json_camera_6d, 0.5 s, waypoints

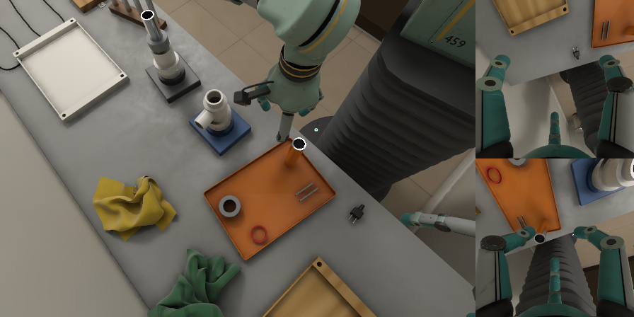R 93 -83 510, 2 35 94, 18 -92 34, 70, tips 0 -43 146, 37 22 147, -37 22 146. L 325 136 357, 3 34 94, -81 -54 23, 142, tips 0 82 147, 71 -41 147, -71 -41 147. Base. Camera 1511, -3 -34 -94
{"right": {"position": [0.093, -0.083, 0.510], "rotation": [-0.984, -0.158, 0.082, 0.176, -0.924, 0.339], "gripper": 0.070, "thumb": [0.000, -0.043, 0.146], "index": [0.037, 0.022, 0.147], "middle": [-0.037, 0.022, 0.146]}, "left": {"position": [0.325, 0.136, 0.357], "rotation": [-0.589, 0.765, -0.260, -0.808, -0.545, 0.226], "gripper": 0.142, "thumb": [0.000, 0.082, 0.147], "index": [0.071, -0.041, 0.147], "middle": [-0.071, -0.041, 0.147]}, "base": [0.000, 0.000, 0.000]}

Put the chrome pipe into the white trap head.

{"right": {"position": [0.140, -0.038, 0.554], "rotation": [-0.993, -0.093, 0.067, 0.110, -0.933, 0.343], "gripper": 0.070, "thumb": [0.000, -0.043, 0.146], "index": [0.037, 0.022, 0.146], "middle": [-0.038, 0.022, 0.146]}, "left": {"position": [0.325, 0.137, 0.356], "rotation": [-0.589, 0.765, -0.260, -0.808, -0.545, 0.226], "gripper": 0.142, "thumb": [0.000, 0.082, 0.147], "index": [0.071, -0.041, 0.147], "middle": [-0.071, -0.041, 0.147]}, "base": [0.000, 0.000, 0.000]}
